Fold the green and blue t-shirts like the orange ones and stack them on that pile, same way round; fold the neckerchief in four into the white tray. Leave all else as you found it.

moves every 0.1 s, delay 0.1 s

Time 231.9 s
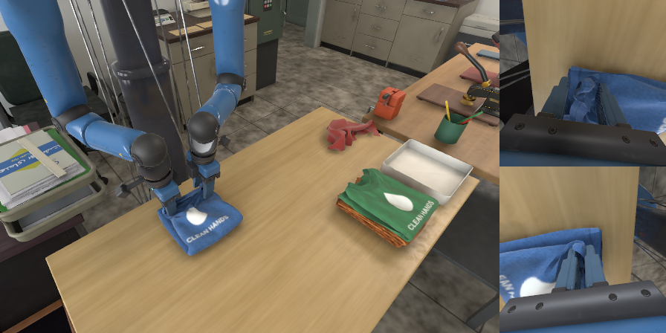C541 R442655381499599512434490575017e379605420 L463656399488599503565510424043e484606475

R486500516502500501500 L485499516501500501500
R488494515500500499514 L488494514500500500510
R492485509497500497500 L493485509497500497500
R498480502494500495507 L498480501495499495507
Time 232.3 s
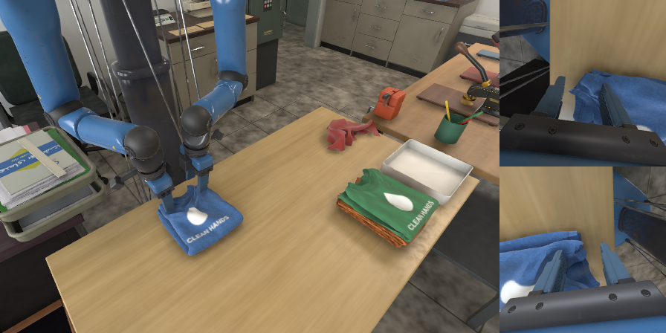C541 R437653388499599512434491575053e372603424 L458654405489599503565510424053e486605480

R504482495493500494500 L504482495494499495500
R508486490494501495504 L508486491494500495504
R510490489496501496500 L510490489495500496500
R509494491497500497500 L508494491497500497500
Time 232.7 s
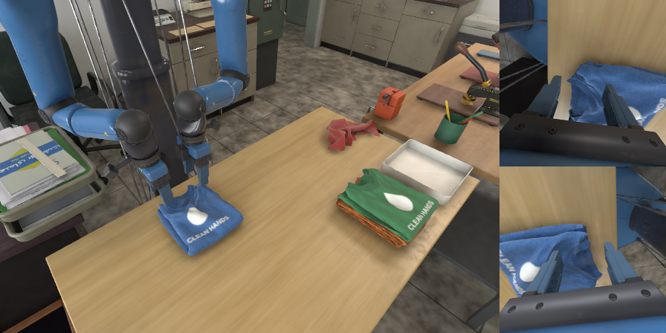C541 R439646385507600503435503576064e368602426 L460646403496600494566498425064e487605481

L504498496
hold
hold
hold
